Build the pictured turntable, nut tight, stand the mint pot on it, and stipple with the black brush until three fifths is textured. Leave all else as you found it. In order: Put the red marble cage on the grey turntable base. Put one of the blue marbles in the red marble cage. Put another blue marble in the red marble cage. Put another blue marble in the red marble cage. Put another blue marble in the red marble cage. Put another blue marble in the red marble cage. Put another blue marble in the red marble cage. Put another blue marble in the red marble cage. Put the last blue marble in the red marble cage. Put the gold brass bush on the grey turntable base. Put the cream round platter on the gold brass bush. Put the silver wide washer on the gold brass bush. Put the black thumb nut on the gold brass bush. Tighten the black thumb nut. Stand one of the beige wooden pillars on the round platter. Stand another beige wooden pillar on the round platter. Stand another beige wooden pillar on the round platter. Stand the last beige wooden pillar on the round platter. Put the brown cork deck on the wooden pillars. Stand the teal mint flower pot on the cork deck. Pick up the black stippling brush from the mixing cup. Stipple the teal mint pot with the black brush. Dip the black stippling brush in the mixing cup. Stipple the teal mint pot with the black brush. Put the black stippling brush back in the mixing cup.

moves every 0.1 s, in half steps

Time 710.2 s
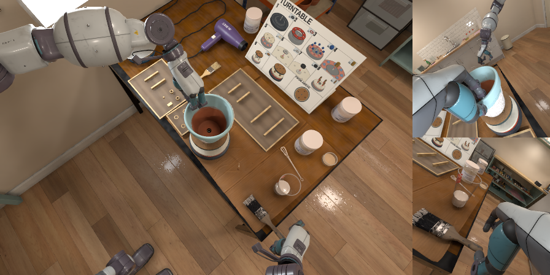C570 R563720239499600501577500563032t524522636i524594638m509554593e545639108 L483672349509599490431514571000t522452652i534433654m510433654e360607339

hold
hold
hold
Rt500499501i500501502m500500501
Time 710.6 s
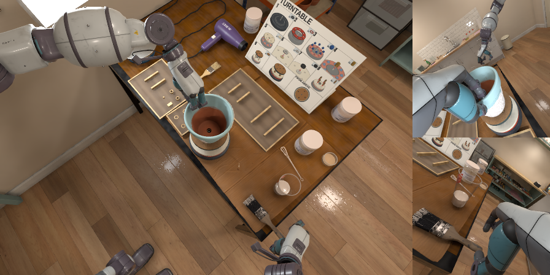C570 R563720239500600500577500563032t524522636i524594638m509554593e545639109 L483672349509599490431514571000t522452652i534433654m510433654e360607339

Rt501494509i501509510m499502514
Rt501481516i502522516m498512539
Rt498471515i507530513m499547557
Rt498471507i509524505m501572546
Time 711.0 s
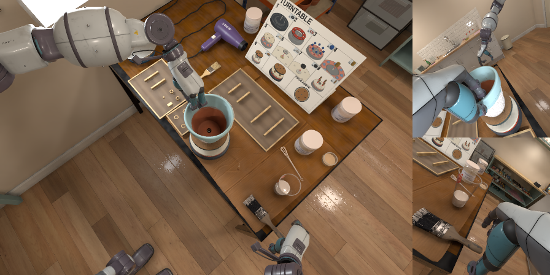C570 R563720239500600500577500563082t524499653i528623655m506578643e545639109 L483672349509599490431514571000t522452652i534433654m510433654e360607339

Rt499483501m502564523
Rt499493499i504504499m502532503
Rt499497499m501512499
hold
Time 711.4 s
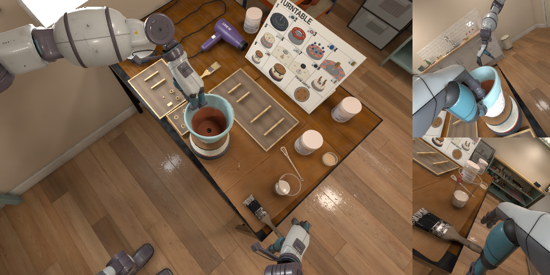C570 R563720239500600500577500563119t522487652i533629654m509627654e545639109 L483672349509599490431514571000t522452652i534433654m510433654e360607339

Rt499501500i501500500m500502500
R500502500
Rt500504501i500497501m500496500
R498504502t500503501i500497500
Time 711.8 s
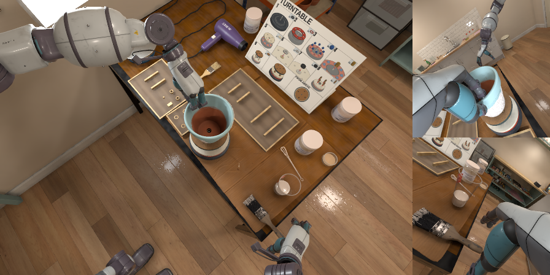C570 R563720239500600500577500563119t522488652i534628654m509628654e545639109 L483672349509599490431514571000t522452652i534433654m510433654e360607339

R498504502t500507501i500496500m500497500
R498506500i500495500m500495500
R500506500t500506500i500495500m500492500
R498508500t499504500i500494500m500494500
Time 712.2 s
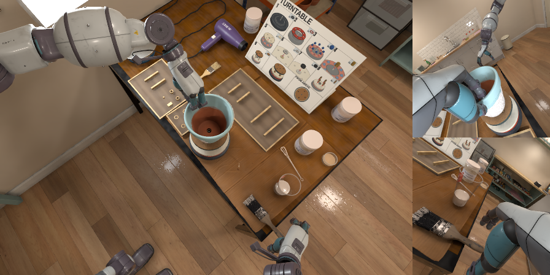C570 R563721239500600500577500563104t522496653i534621655m509620654e545640109 L483672349509599490431514571000t522452652i534433654m510433654e360607339

R498508502t500506500i500493500m500494500
R498508502498500500500i500491500m500495500
R500506502t500507500i500490500m500492500e502496506
R500506500t500508500i500489500m500490500
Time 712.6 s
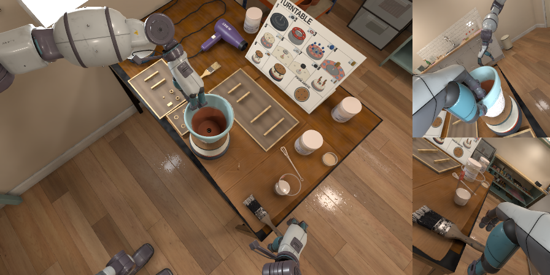C570 R563723240500600499577500563088t522503653i534610655m509613654e545640110 L483672349509599490431514571000t522452652i534433654m510433654e360607339

R500506500500500498500t500511500i500489500m500489500
R498510500t500511500i500495500m500489500
R500510500t500510500i500495500m500489500
R502514500t500510500i500495500m500489500
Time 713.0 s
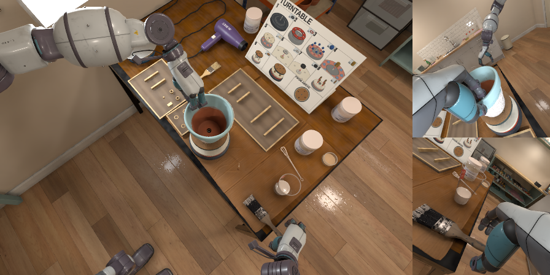C570 R562724239501600499577500563065t522515653i534601655m509599654e545640110 L483672349509599490431514571000t522452652i534433654m510433654e360606339

R500518500t500510500i500492500m500489500
R498520502t500509500i500490500m500495500
R498518502t500509500i500489500m500495500
R500514500t500502500i500495500m500496500
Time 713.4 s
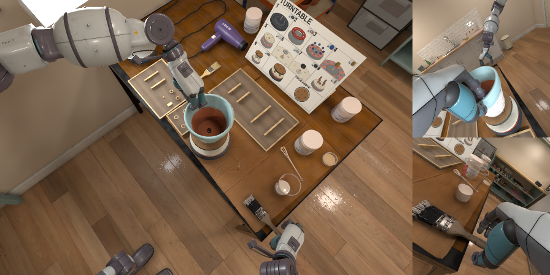C570 R562728240501600499577500563044t522526653i534589655m509591654e544642111 L483672349509599490431514571000t522452652i534433654m510433654e360606339

R502510500t500503500i500495500m500496500
R500506500t500503500i500497500m500496500
R500504500t499500500i500499500m501500500
Rt500506499i500497500m500497500
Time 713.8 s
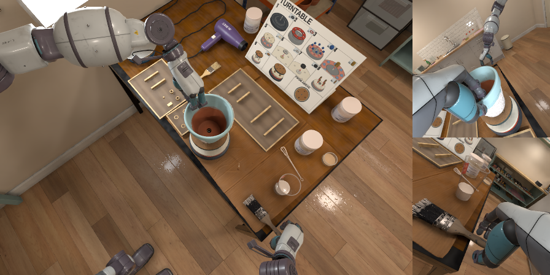C570 R562729239501600499577500563039t521528653i534587655m509587654e544643111 L483672349509599490431514571000t522452652i534433654m510433654e360606339

Rt500501500i500499500m500499500
Rt501506499i500497499m500498499
Rt500500501i500501500m501500500
Rt500501500i500498500m500499500
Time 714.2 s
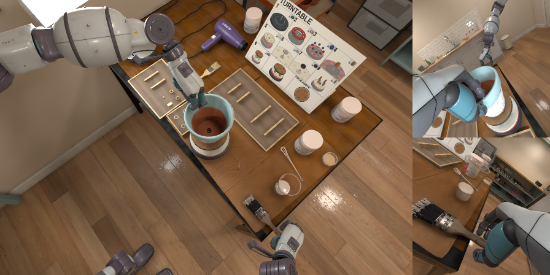C570 R563729239501600499577500563033t522531653i534585654m509585654e544643111 L483672349509599490431514571000t522452652i534433654m510433654e360606339

R498498500i500501500m500500501
R498496500t500508498i500496499m499496499
Rt500503500i500498500m500498500
Rt500504500i500497500m500495500
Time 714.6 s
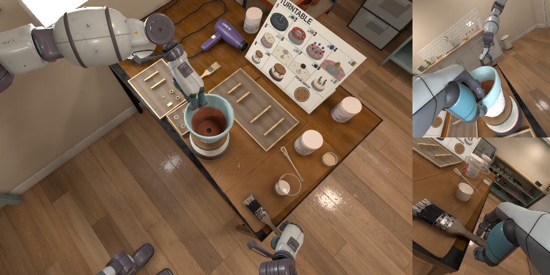C570 R562729239501600499577500563027t522536653i534582654m509583654e544643111 L483672349509599490431514571000t522452652i534433654m510433654e360606339

Ri500497501
Rt500503500i500499500m500499500
Rt501512497i499494499m500495498
Rt500501500i500498500m500498500
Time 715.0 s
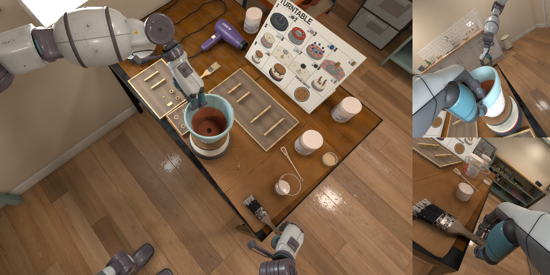C570 R562729239501600499577500563021t522539653i533580654m509580654e544643111 L483672349509599490431514571000t522452652i534433654m510433654e360606339

Rt499502501i500496501m500496501
Rt500499500i500499500m500501500
Rt501510497i499496498m500497498
Rt502519493i499493496m499493496
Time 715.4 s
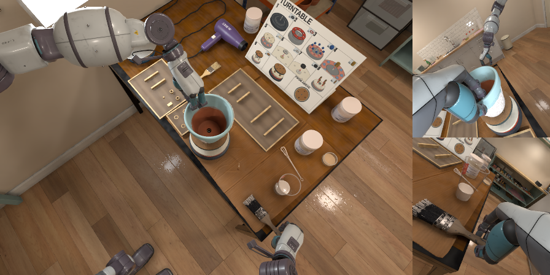C570 R562729239501600499577500563016t522541652i533578654m509578653e544643111 L483672349509599490431514571000t522452652i534433654m510433654e360606339

Rt502519494i499491497m499492497
Rt502518494i499490497m499491497
hold
Rm500491497
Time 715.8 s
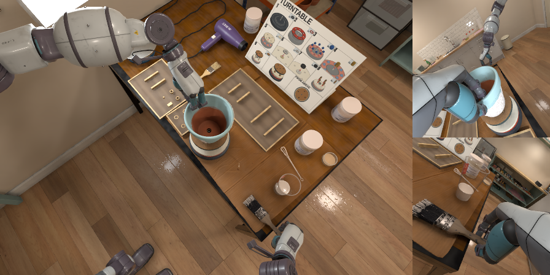C570 R562729239501600499577500563014t522543652i534577654m508577653e544643111 L483672349509599490431514571000t522452652i534433654m510433654e360606339

hold
hold
hold
R500492500
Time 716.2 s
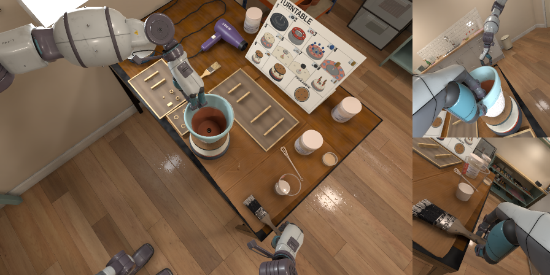C570 R562729239501600499577500563014t522543652i534577654m509577653e544643111 L483672349509599490431514571000t522452652i534433654m510433654e360606339

R500484500
R500474500
R500466500
R500456502e510478496
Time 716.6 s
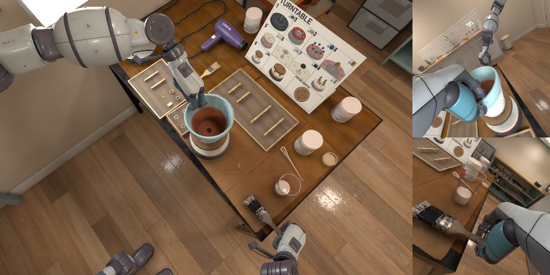C570 R562723239501600499577499563014t522543652i534577654m509577653e545641110 L483672349509599490431514571000t522452652i534433654m510433654e360606339

R498450502500500498500
R494448504504500496500
R488446508508498494500
R484446510510500492500
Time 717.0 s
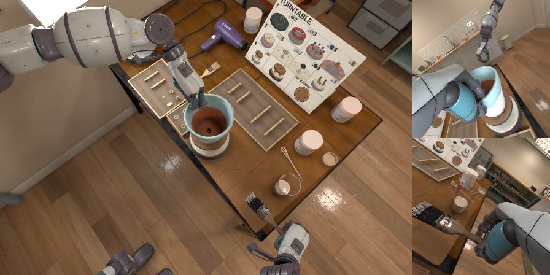C570 R561713241505600503577495564014t522543652i534577654m509577653e546637108 L483672349509599490431514571000t522452652i534433654m510433654e360607339

R482446514512500490500
R482446516514500488500e502492494
R482448518514500488500
R480448518514500488500
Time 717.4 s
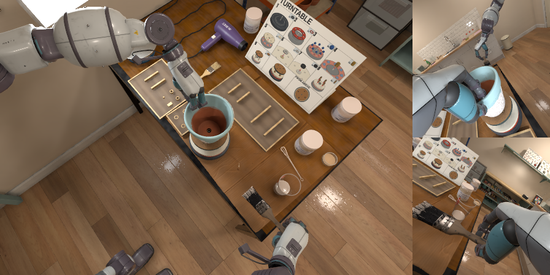C570 R558702244513598512576482562014t522543652i534577654m509577653e546636107 L483672349509599490431514571000t522452652i534433654m510433654e360607339

R480448520512500488500
R481450522514500488500
R481452528516500488500
R481458530516500488500
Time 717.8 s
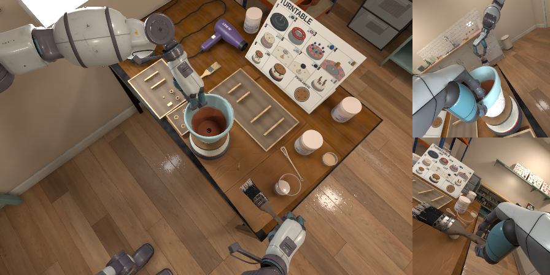C570 R555692249521596520574471560014t522542652i534577654m509577653e546638108 L483672349509599490431514571000t522452652i534433654m510433654e360607339

R483460534516500486500e501512522
R483464540516500484500
R481466546518500484500
R481474546518500486500
